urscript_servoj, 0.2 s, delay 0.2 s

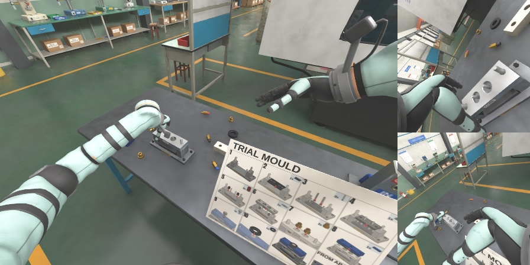R joints 67 74 -31 122 -102 72 -100, 429 -102 416, -18 86 -48, 92 -3 -40, 81, tips 13 -10 103, 18 89 104, 3 89 105. L joints 52 40 -37 86 55 -87 46, 615 222 131, 8 27 -96, -96 27 0, 61, tips 12 11 103, 13 -89 104, 5 -37 60. Torso joints 281. Base. Camera 124 8 613, 72 8 -69, 10 -99 -1
servoj([1.1647, 1.2874, -0.5427, 2.1366, -1.7775, 1.2512, -1.7505]) # right
rq_move(0) # right
set_thumb([0.013, -0.010, 0.103]) # right
set_index([0.018, 0.089, 0.104]) # right
set_middle([0.003, 0.089, 0.105]) # right
servoj([0.8991, 0.6919, -0.6413, 1.5073, 0.9683, -1.5192, 0.8047]) # left
rq_move(62) # left
set_thumb([0.012, 0.011, 0.103]) # left
set_index([0.013, -0.089, 0.104]) # left
set_middle([0.005, -0.037, 0.060]) # left
set_torso([0.281])
set_base([0.000, 0.000, 0.0000])

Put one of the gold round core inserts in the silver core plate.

servoj([1.1640, 1.2903, -0.5397, 2.1416, -1.7770, 1.2510, -1.7477]) # right
servoj([0.7247, 0.7850, -0.4483, 1.6207, 1.0739, -1.5460, 1.1478]) # left
set_thumb([0.013, 0.011, 0.103]) # left
set_middle([0.005, -0.037, 0.062]) # left
set_base([0.001, 0.000, -0.0007])
